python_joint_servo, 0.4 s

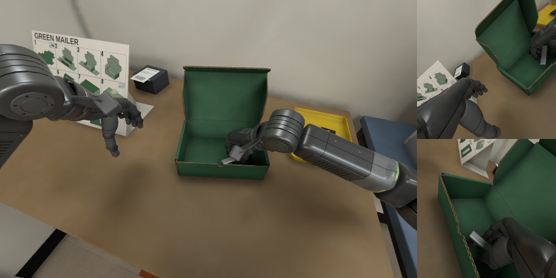R joints 73 39 -66 112 51 -73 36, 515 -84 804, 0 0 -100, 85 52 0, 21, tips 15 28 125, 21 65 126, 4 63 125, -12 61 122, -28 60 110. L joints 72 47 -36 125 62 -102 41, 473 197 942, 0 0 -100, -97 26 0, 83, tips 15 2 124, 21 -96 125, 4 -96 125, -12 -97 121, -28 -97 106. Torso joints 180. Base. Head 0 37. Camera 164 1 1261, 69 0 -73, 0 -100 0
right.servo_j([1.270, 0.684, -1.158, 1.961, 0.895, -1.266, 0.634])
right.gripper.move(0.021)
right.move_thumb(0.015, 0.028, 0.125)
right.move_index(0.021, 0.065, 0.126)
right.move_middle(0.004, 0.063, 0.125)
right.move_ring(-0.012, 0.061, 0.122)
right.move_little(-0.028, 0.060, 0.110)
left.servo_j([1.249, 0.822, -0.628, 2.175, 1.084, -1.776, 0.720])
left.gripper.move(0.083)
left.move_thumb(0.015, 0.002, 0.124)
left.move_index(0.021, -0.096, 0.125)
left.move_middle(0.004, -0.096, 0.125)
left.move_ring(-0.012, -0.097, 0.121)
left.move_little(-0.028, -0.097, 0.106)
torso.move(0.180)
base.move(0.000, 0.000, 0.000)
head.move(0.001, 0.645)

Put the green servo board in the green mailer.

right.gripper.move(0.036)
right.move_thumb(0.015, 0.022, 0.124)
right.move_index(0.021, 0.073, 0.125)
right.move_middle(0.004, 0.071, 0.125)
right.move_ring(-0.012, 0.073, 0.121)
right.move_little(-0.028, 0.075, 0.110)
left.move_index(0.021, -0.095, 0.125)
left.move_ring(-0.013, -0.096, 0.121)
left.move_little(-0.028, -0.098, 0.106)
